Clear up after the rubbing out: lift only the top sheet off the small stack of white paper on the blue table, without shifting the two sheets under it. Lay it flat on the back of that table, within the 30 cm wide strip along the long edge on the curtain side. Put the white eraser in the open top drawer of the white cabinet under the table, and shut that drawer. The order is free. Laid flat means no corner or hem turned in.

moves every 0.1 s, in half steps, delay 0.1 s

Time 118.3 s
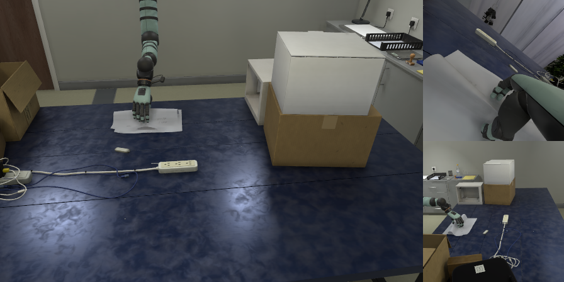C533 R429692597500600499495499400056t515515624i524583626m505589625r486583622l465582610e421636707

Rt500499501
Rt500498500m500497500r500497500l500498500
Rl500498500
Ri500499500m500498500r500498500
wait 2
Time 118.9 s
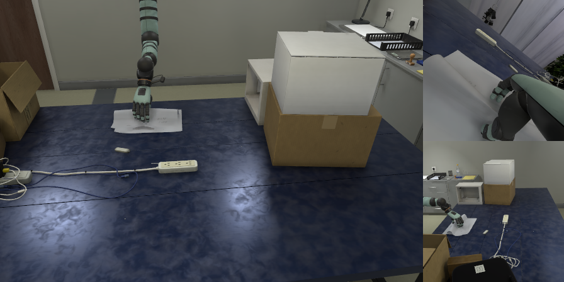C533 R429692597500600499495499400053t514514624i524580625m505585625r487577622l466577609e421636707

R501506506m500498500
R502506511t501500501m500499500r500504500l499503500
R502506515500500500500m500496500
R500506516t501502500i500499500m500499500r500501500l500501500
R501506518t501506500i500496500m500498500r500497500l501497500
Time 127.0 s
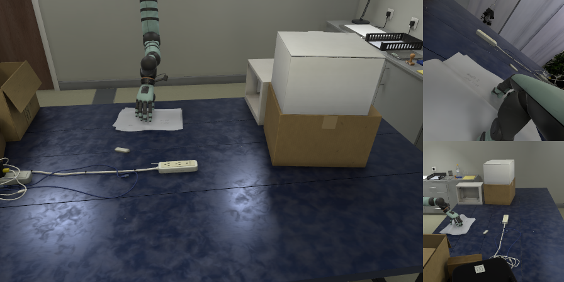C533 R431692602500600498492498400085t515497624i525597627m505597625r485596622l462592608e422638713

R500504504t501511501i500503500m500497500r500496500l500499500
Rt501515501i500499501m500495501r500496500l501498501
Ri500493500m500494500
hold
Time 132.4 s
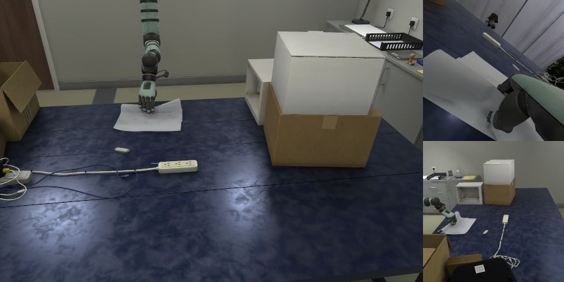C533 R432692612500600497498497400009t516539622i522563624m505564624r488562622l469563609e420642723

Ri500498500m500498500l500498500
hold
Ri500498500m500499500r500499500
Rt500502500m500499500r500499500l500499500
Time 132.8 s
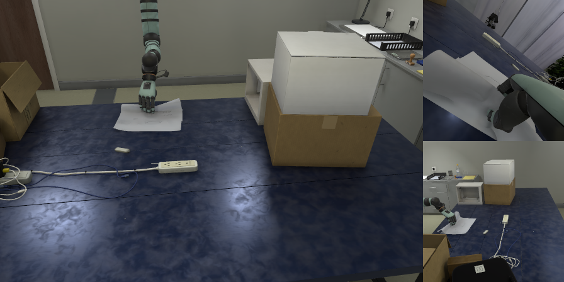C533 R432692613500600497498497400005t516541621i522561624m505562624r488560622l469561609e420642723

hold
Ri500498499m500499500r500499500l500499500
Rt500502500m500498500r500498500l500498500
R500488500
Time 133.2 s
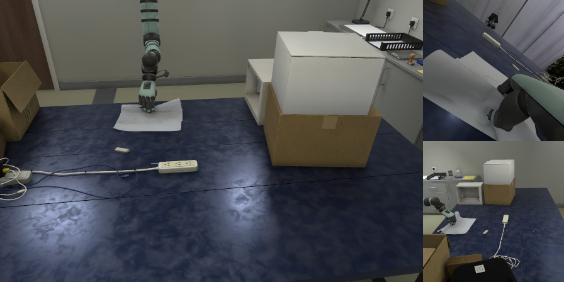C533 R432692613500600497498497400002t516543621i522559624m505561624r488559622l469560609e420642723

R500472500i500499500
R500464500i500498500m500499500r500499500l500499500
R499464498t500502499r500499500
R501464497m500499500r500499500l500499500
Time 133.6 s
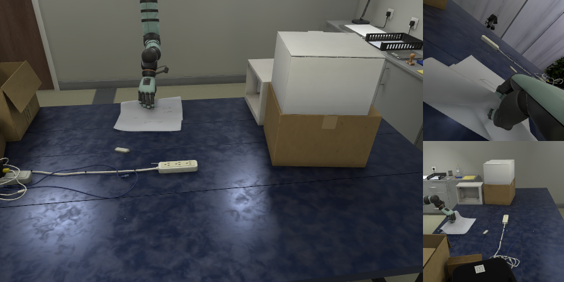C533 R432686613500600497498497400000t516544621i521558624m505559624r488558622l470558609e421642723

R501462495m500499500r500499500
R499458491497498499500r500499500
R499452487492494498500
R499446482488492500500i500498500
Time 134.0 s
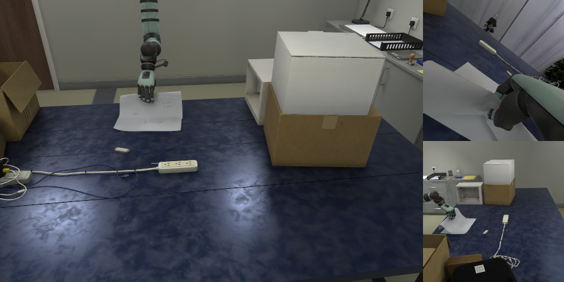C533 R432675611500600494500494400000t516544621i521558624m505558624r488556622l470558609e421641721

R500442479486492499500
R502440476486490499500
R500442477486490499500m500499500r500499500l500499500
R502442476486490499500
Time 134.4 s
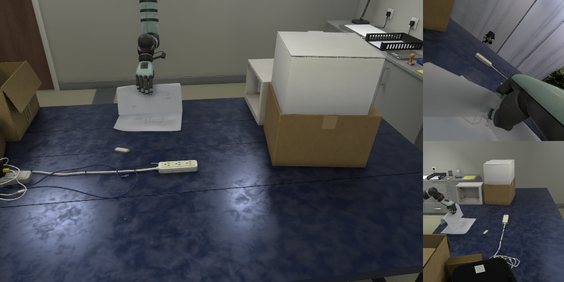C533 R433664606501599485506485401000t516544621i521557624m505558624r488556622l470557609e420641720

R500444477487492498500t501503500
R498452480490494499500
R499466487492494498500
R500482493495496499500t500503499i500497499m500498500r500499500l500499500
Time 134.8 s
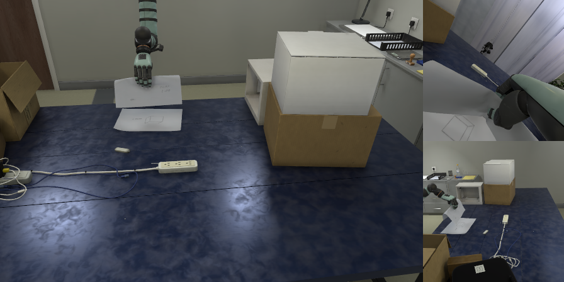C533 R433652601503597476512476404000t516544622i521558624m505558624r488556622l470557609e418640716

R501494497
Rt500503499l500499500
Ri500496499r500499500l500499500
hold
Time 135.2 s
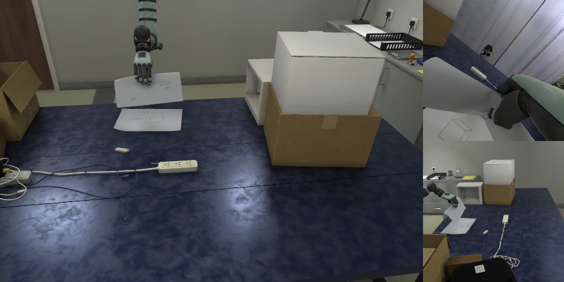C533 R433650600503597474513474404000t515544622i521558624m505557625r489555622l470556609e417639715

Rt501504499
Rm500498499
Rr500499500 B501500500
Rl500499500 B505500500
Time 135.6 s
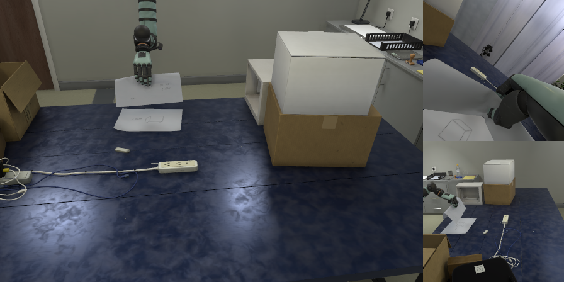C533 R433651600504597474513474404000t516544622i521558625m505557625r489554622l470555609e417639715

B511499500
B518498500
B525498500
B532497500
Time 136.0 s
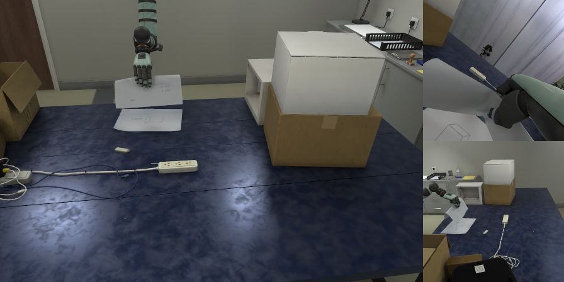C533 R433651595504597474513474404000t516544622i521558625m505557625r489553622l470554609e418640710

B538496501
B543496501
B548496501
B553495500
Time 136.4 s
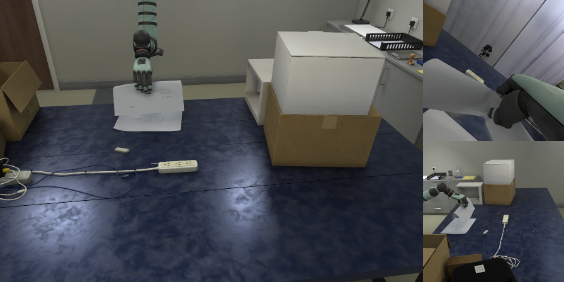C533 R436651577504597474513474404000t516544622i521558625m505557625r489553622l470554609e420640694

B558495500
B561494501
B564494501
B566494501
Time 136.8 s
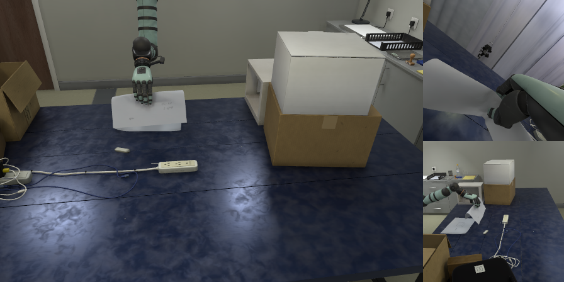C533 R440651551504597474513474404000t516544622i521558625m505557625r489553622l470554609e424640669

B568494501
B570493501
B571493500
B570494500
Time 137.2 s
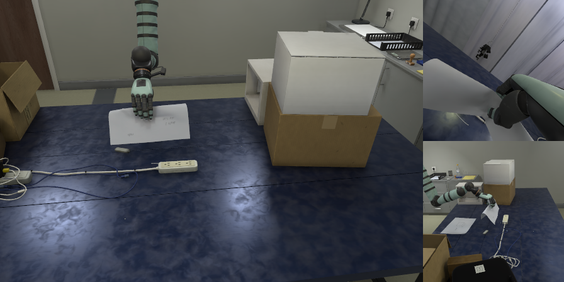C533 R445651520504597474513474404000t516544622i521558625m505557625r489553622l470554609e428640638

B569494501
B568494501
B567494501
B564494501
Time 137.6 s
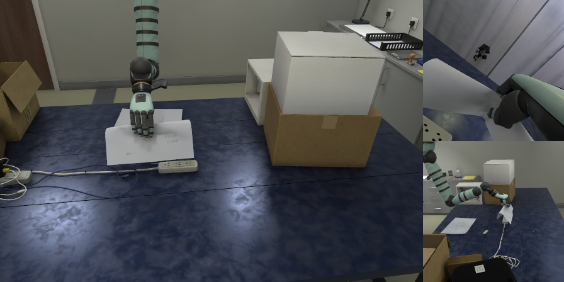C533 R450651489504597474513474404000t516544622i521558625m505557625r489553622l470554609e433640608

B561494501
B556494500
B552495500
B548496501
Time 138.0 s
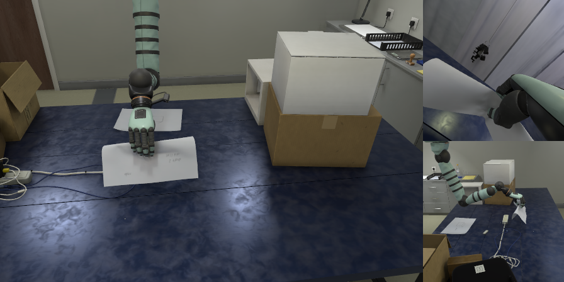C533 R454650463504597474514474404000t516545622i521558625m505557625r489553622l470554609e437640580

B542496501
B537496500
B531497500
B524498500
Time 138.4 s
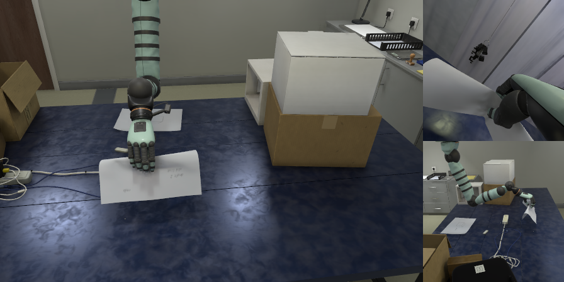C533 R457651445504597474514474404000t516545622i521558625m505557625r489553622l470554609e440639561

B518499500
B511499500
B505499500
hold
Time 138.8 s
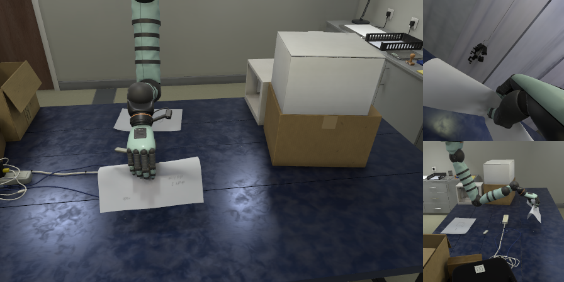C533 R458650438504597474514474404000t516545622i521558625m505557625r489553622l470554609e441640553

hold
hold
hold
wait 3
R502508483
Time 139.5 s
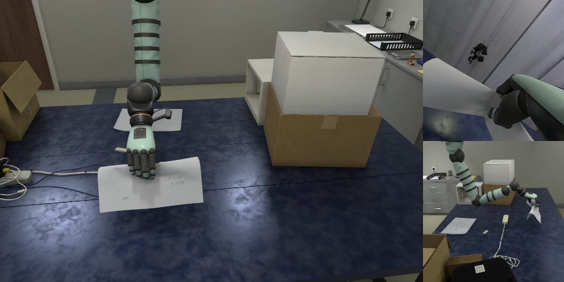C533 R458651438504597474514474404000t516545622i521558625m505557625r489553622l470554609e441640552

R503516464497500499500
R504522447493500499500
R506530437493500499500
R506534430493500499500
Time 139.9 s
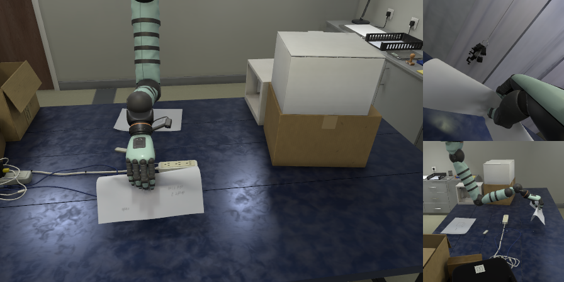C533 R459656427504596472514471405000t516545622i521558625m505557625r489553622l470554609e442637546

R506532425493502499500
R507534427493502499500
R507534432493500499500
R503536445
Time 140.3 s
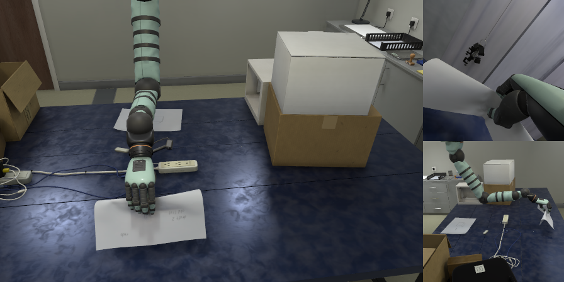C533 R460662413505594468513467406000t516545622i521558625m505557625r489553622l470554609e443633538

R502538462496502500500
R502540483500502500500
R500540500503500501500
R498538508504500500500
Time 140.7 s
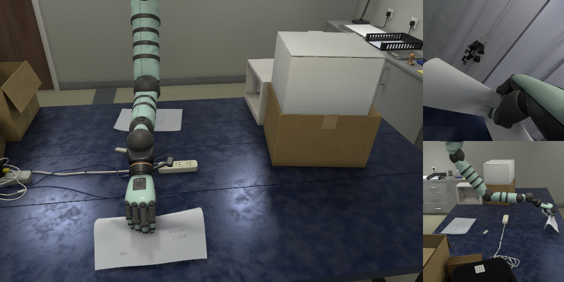C533 R461671406504594467512467407000t516545622i521558625m505557625r489553622l470554609e444628530

R496538514505500502500
R499534514505500502500
R499532514507500501500
R499528514507500501500
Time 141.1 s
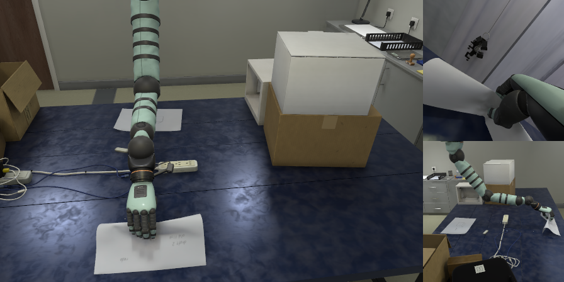C533 R460679409504596471513471405000t516545622i521558625m505557625r489553622l470554609e444628531

R497526515510500501500
R497524515510500501500
R498518513510500501500
R499512507
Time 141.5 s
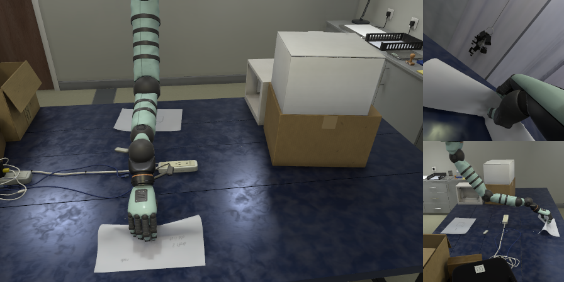C533 R460685413503598479513478403000t516545622i521558625m505557625r489553622l470554609e444628531

R501504502
hold
hold
hold
R500504500
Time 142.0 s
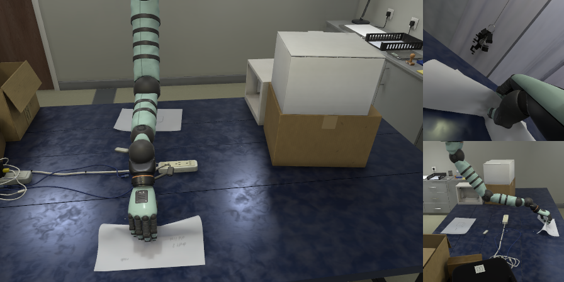C533 R460686413503598479513479403000t516545622i521558625m505557625r489553622l470554609e444628531

R500510500t500501500i500497500m500499500r500502500l500502500
R500512500t500492501i500502500m500503500r499507500l499506500
R500510500t499490502i500501500m500502500r499506500
R500506500t499487502i501506500m500506501r499508500l499506500
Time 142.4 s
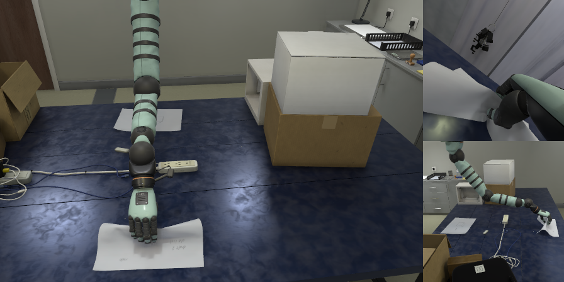C533 R460688413503598479513479403001t516541623i521558625m505558625r488557622l470558609e444628531

R500504500t500494502i500502501m500502501r500502500
R500504500t500494500i500504500m500504500r500504500l499505500
Rt500498500i500501500m500501500r500501500l500502500
Rt500496500i500504500m500504500r500505500l499505500
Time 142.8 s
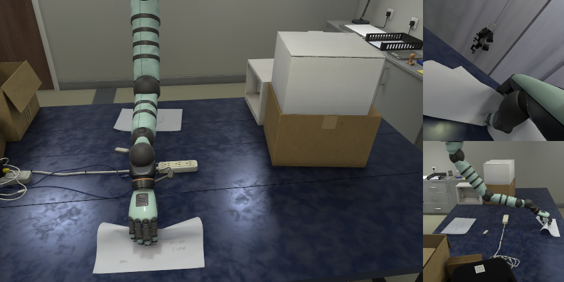C533 R460689413503598479513479403015t515531624i522562625m505562625r488562622l469563609e444628530

Rt500493500i501507500m500507500r499507500l499507500
Rt500490500i501510500m500510500r499510500l498509500
Rt500489500i501511500m500511500r499511500l498510500
Rt500489500i501511500m500511500r499511500l498510500
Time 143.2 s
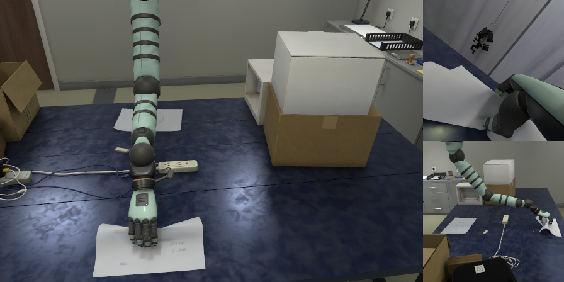C533 R460689413503598479513479403032t515523624i523571625m505571625r487571622l467571609e444628530

Rt500489500i501511500m500511500r499511500l498510500
Rt500492500l498507500
hold
hold
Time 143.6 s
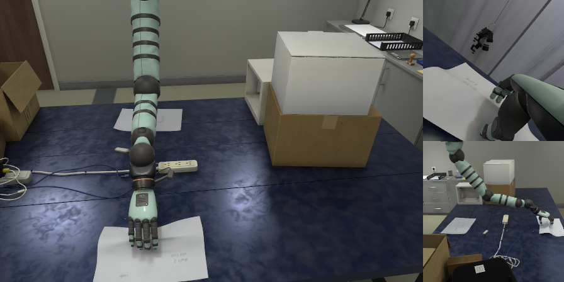C533 R460689413503598479513479403056t515512625i524583625m505583625r486583622l464583610e444628530

hold
hold
Rt500499500i500501500m500501500r500501500l500501500
Rt500495500i500504500m500505500r500504500l499504500
Ri500505500r500505500l499505500
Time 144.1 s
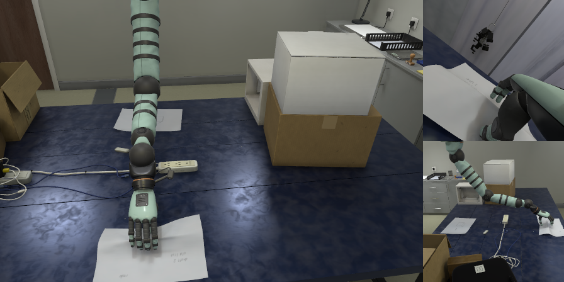C533 R460689413503598479513479403058t515510625i524584625m505584625r486584622l464584609e444628530

hold
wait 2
Rt500498500i500501500m500502500r500501500l500501500
Rt500495500i500505500m500505500r500505500l499504498
Rt500495500m500505500
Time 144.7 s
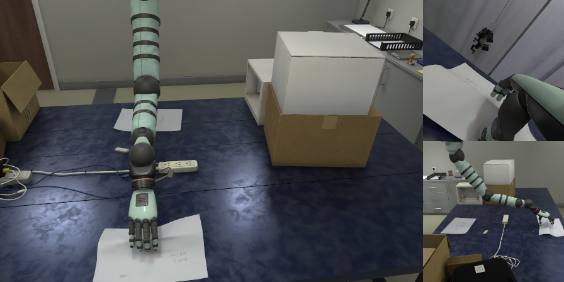C533 R460689413503598479513479403068t515505625i524588625m505589625r485589622l463588609e444628530

Rl499504499
Rl500500501
hold
Rt500498500i500502500m500502500r500502500l500501500
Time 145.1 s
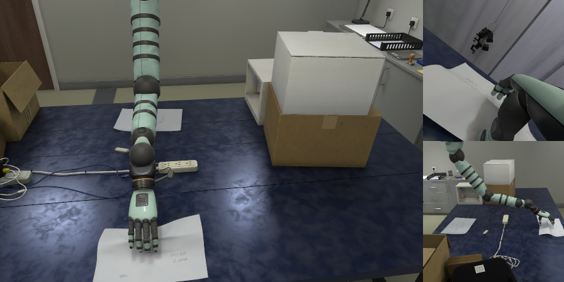C533 R460689413503598479513479403077t515501625i525593625m505593625r485593622l462593608e444628530

R500498500t500495500i500504500m500504500r500504500l499505498
R500494500t500498500i500502500m500502500r500502500l499504498
R498480505497500499500t501497500i500503500m500503500r500503500l499504498
R499464510495500498500
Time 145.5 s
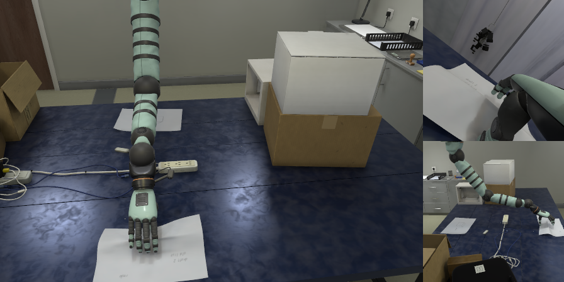C533 R460688413503598479513479403083t514497625i525596625m505596625r485596622l462594607e444628531

R497458515495500498500t500498500i500502500m500502500r500502500l499504498
R498452513493500499500t500498500i500501500m500502500r500502500l499505498
R498450513493500499500i500501500
R498452513493500499500i500501500
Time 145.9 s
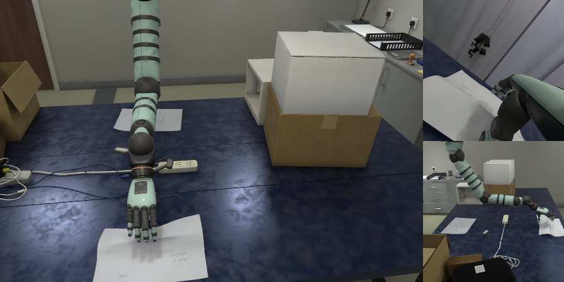C533 R459679415504597474513474404087t515495625i525598625m505598625r485598622l462593608e443632536

R497458511493500499500
R499466510
R500480504497500499500
R500492500
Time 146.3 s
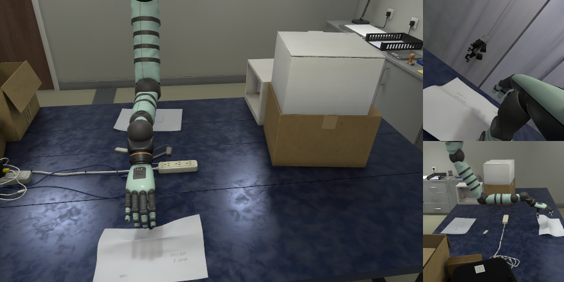C533 R459669418504595470513470406089t515494624i525599625m505599625r485599622l461597606e443634541

hold
hold
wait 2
Re501512497
R500498500e501522497
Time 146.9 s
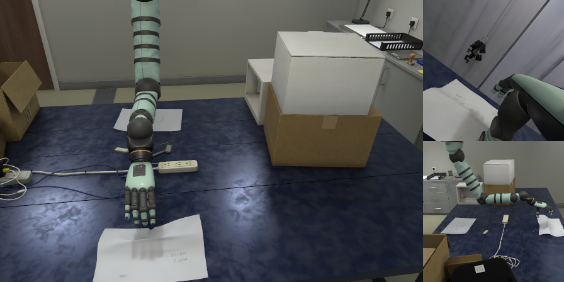C533 R459668418504595469513469406089t515494624i525599625m505599625r485599622l461597606e443635541

Re500528496
Re502530495
Re501532493
Re501532493
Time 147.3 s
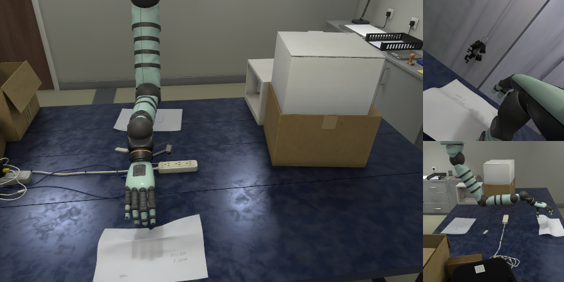C533 R459668418504595469513469406089t515494624i525599625m505599625r485599622l461597606e443640540

Re500532491
R502500499e500530491
Re501526493
Re500518496
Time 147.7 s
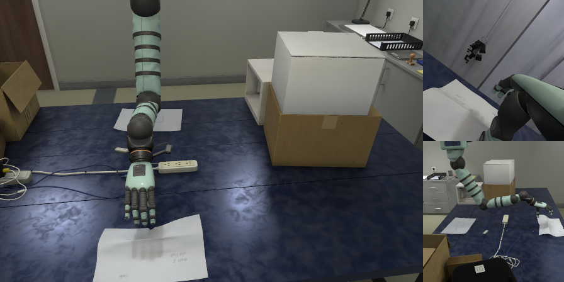C533 R459668418504595469512469406089t515494624i525599625m505599625r485599622l461597606e443648539

R500502500
hold
hold
hold
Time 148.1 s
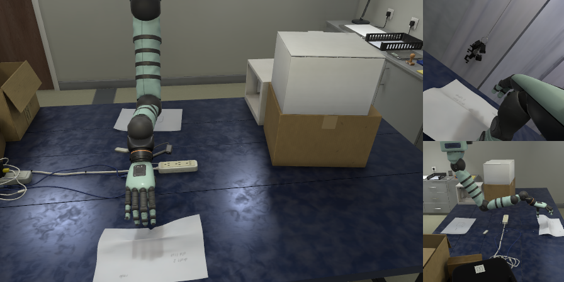C533 R459668418504595469513469406089t515494624i525599625m505599625r485599622l461597606e443650538

R502512483507500501500t500499500i500501500m500502500r500501500l500501499
R505524465515500503500t500498500i500502500r500502500
R510528448518502504500t500498500i500502500m500503500r500503500l500502499
R511534446522502502500r500502500
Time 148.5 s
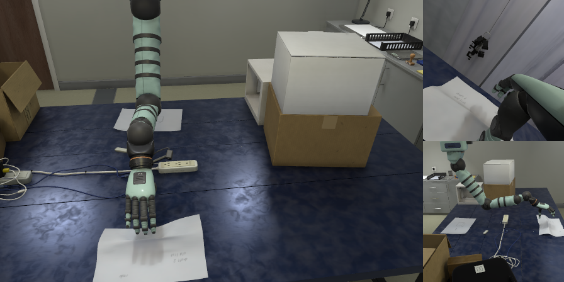C533 R460672413503597476513476404093t515493624i525601625m505601625r484600622l462595607e443647533

R511536446522500502500t500498500i500502500m500502500r500502500l499505498
R509532447520502503500
R509532456518502504500t500498499i500502500m500502500r500503500l499503498
R508528466515500503500m500502500r500502500
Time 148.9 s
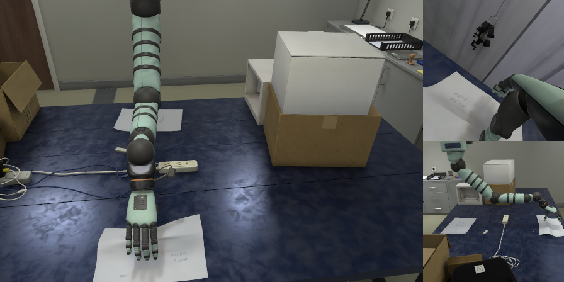C533 R462680402501600493512493401096t515491624i526603625m505603625r484603622l461600605e446632516

R502524483510500501500
R499522498l500499501
R499524510
R500522512l500499501
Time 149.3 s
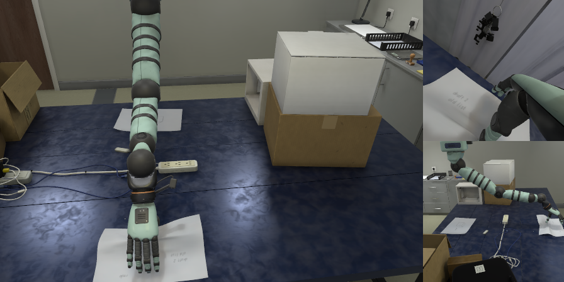C533 R463685399500600499512499401096t515490623i526603625m505604625r484604622l461600604e447621507

R500518509l500501500
R499518510
R499518510
R498518508
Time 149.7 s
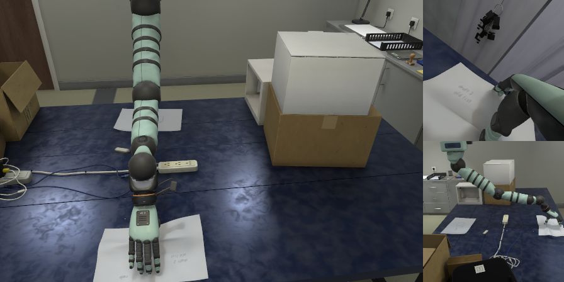C533 R462689401500600499512499401096t515490623i526603625m505604625r484604622l461599605e447624509

R500516504
R499514503e502506499
R500508500e501504497
Re501502497
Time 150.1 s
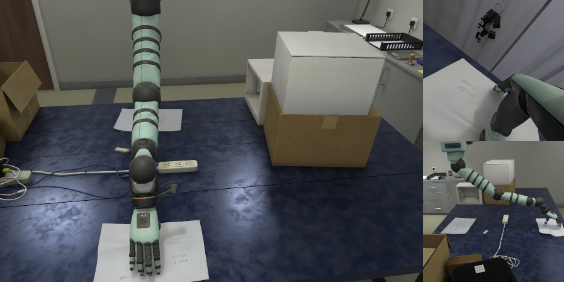C533 R462692402500600499512499401096t515490623i526603625m505604625r484604622l461599605e447625510

hold
hold
Rt501500500
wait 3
Rt500501500
hold
Rt500500499
Rt500497498
R499490503t500499500
R500478500t500500501
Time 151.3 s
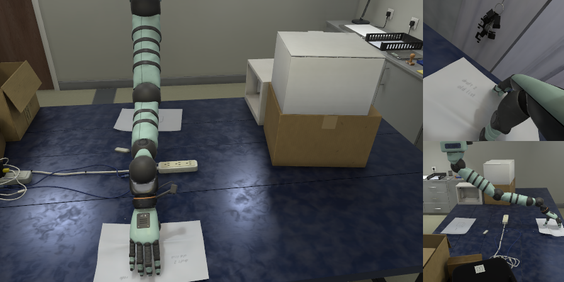C533 R462692402500600499512498401096t515488622i526603625m505604625r484604622l461599605e447626510

R500472496t500502502
R501470493t500504502i500499500m500498500r500499500l500499500
R500472491t500505502m500499500r500495500l500498501
R499474487t500512503i500496501m500497500r501494500l501498501
